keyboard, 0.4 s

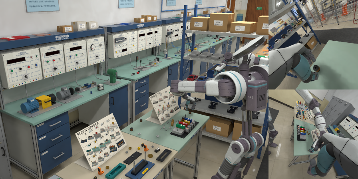R 882 785 2517, 0 100 0, -93 0 -36, 22, tips 24 29 133, 25 88 135, 9 54 92. L 600 1113 2486, 0 100 -1, -90 0 -43, 43, tips 21 -26 153, 33 -90 155, 9 -89 154. Base. Camera 1169, 0 34 94, 100 0 0

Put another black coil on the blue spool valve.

L> d3 f17 w3 i1 j1
